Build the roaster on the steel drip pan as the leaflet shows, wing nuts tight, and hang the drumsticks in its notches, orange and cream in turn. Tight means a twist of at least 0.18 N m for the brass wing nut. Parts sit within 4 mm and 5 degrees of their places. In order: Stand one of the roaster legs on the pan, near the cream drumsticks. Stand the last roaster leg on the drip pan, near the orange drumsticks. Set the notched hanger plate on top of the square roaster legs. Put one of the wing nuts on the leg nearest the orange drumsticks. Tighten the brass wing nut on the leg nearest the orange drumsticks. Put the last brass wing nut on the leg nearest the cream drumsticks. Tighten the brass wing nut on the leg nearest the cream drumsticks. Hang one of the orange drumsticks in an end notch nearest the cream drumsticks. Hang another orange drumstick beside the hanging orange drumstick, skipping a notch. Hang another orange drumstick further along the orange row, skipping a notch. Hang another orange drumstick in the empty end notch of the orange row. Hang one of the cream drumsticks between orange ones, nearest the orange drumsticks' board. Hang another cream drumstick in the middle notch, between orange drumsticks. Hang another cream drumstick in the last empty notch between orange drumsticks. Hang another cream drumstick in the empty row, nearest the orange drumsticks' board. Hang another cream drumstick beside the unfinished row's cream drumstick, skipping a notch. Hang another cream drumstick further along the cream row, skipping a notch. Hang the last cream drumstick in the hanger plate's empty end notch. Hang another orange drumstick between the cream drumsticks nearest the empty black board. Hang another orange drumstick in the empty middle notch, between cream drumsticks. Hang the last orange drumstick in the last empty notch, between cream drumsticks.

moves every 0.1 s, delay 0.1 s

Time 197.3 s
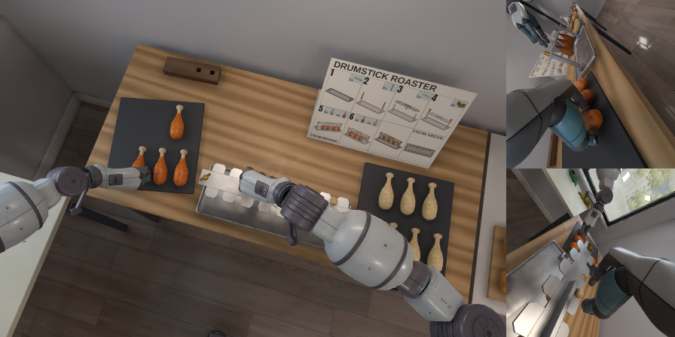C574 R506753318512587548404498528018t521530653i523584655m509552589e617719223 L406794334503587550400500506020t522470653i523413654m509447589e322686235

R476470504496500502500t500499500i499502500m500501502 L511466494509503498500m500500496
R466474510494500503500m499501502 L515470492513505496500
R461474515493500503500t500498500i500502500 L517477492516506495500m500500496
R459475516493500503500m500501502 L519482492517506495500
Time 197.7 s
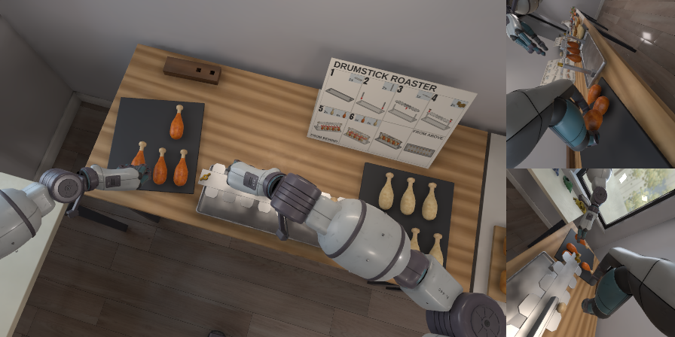C574 R497739319510590543404497528019t521530653i522586655m509553591e610712231 L411780333508579560401502511020t522470652i523413654m509446584e317688226

R460473516493500503500i500501500m500501501 L519481493517505495500
R465477513494500503500e469485526 L517484493515505496500m500499498
R471481511496500503500 L513487494512504497500
R473483510497500502500 L512489495511504497500
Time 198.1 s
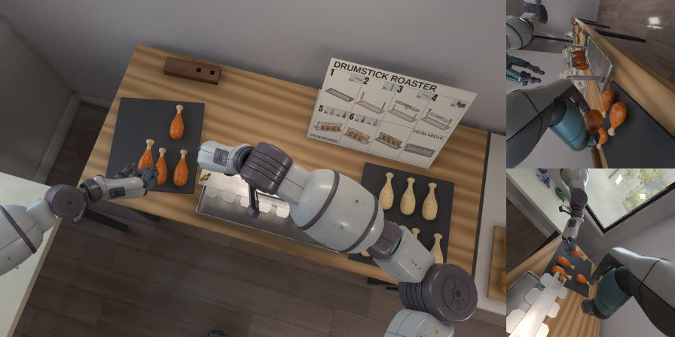C574 R480729326506594533404496528022t521529653i522587655m508554593e595705245 L419772331518562576402504519020t522470652i523413654m509446581e314693219

R478486508497500502500t501498500i500501500 L509491496509503497500m500498499
R486492505 L505494497506502498500
R492495503499500501500t500499500 L504496498504502499500
R493494503499501501500 L504496498504502499500e499506496
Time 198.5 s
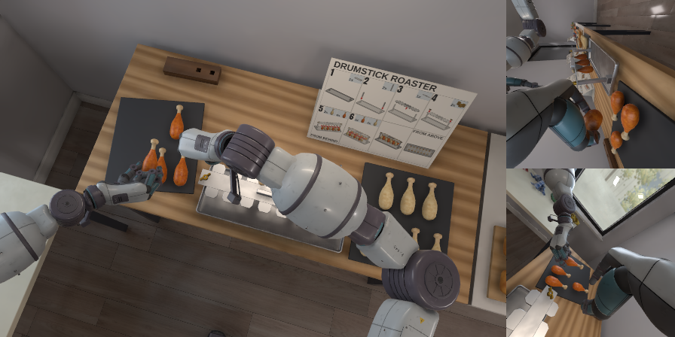C574 R470724329503596529404495528023t522528653i523588655m508554593e586702251 L423768329523552583403505524021t522470652i523413654m509444579e314695217

R493494503499500501500 L503496498504501499500e499509493
R491495502499500501500e496500502 L503497498504501499500e499513493
R491493503499500501500e493493503 L504495499505502499500
R492495503 L505497498504502499500
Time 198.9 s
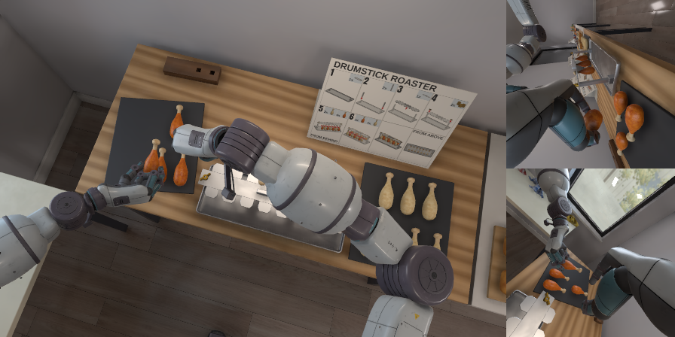C574 R467721330502596527404494529024t521528653i523588655m508554593e583702253 L425767329525547585403505525021t522470652i523413654m509444579e313698216

R492496502498500501500 L505498498504502498500
R488493503498500501500t500499500i499501500 L506496498505502498500e500523491
R476486508496500502500 L511491497510503498500e501539484
R465482511495500503500 L516485495515505496500e504557477
